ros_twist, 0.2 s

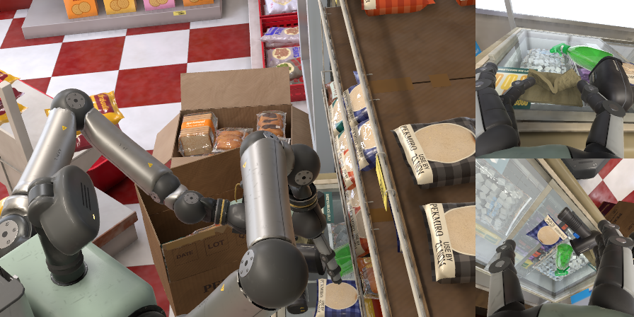R 411 -261 994, 0 0 -100, 0 100 0, 126, tips 0 -75 145, 23 74 147, 0 74 147, -23 74 147. L 568 -75 868, 62 -75 -23, -77 -64 4, 67, tips 0 46 145, 23 -89 138, 0 -39 146, -23 -103 128. Camera -380 -1018 2109, 52 60 -61, 69 -71 -11

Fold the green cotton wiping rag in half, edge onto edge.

right_twist: {linear: {x: -0.002, y: 0.001, z: 0.001}, angular: {x: 0.00, y: 0.00, z: 0.00}}
right_gripper: {position: 0.126}
right_thumb: {thumb_x: 0.000, thumb_y: 0.000, thumb_z: 0.000}
right_index: {index_x: 0.000, index_y: 0.000, index_z: 0.000}
right_middle: {middle_x: 0.000, middle_y: 0.000, middle_z: 0.000}
right_ring: {ring_x: 0.000, ring_y: 0.000, ring_z: 0.000}
left_twist: {linear: {x: -0.038, y: 0.040, z: 0.033}, angular: {x: 0.45, y: 0.36, z: -0.05}}
left_gripper: {position: 0.068}
left_thumb: {thumb_x: 0.000, thumb_y: 0.000, thumb_z: 0.000}
left_index: {index_x: 0.000, index_y: 0.000, index_z: 0.000}
left_middle: {middle_x: 0.000, middle_y: 0.000, middle_z: 0.000}
left_ring: {ring_x: 0.000, ring_y: 0.000, ring_z: 0.000}
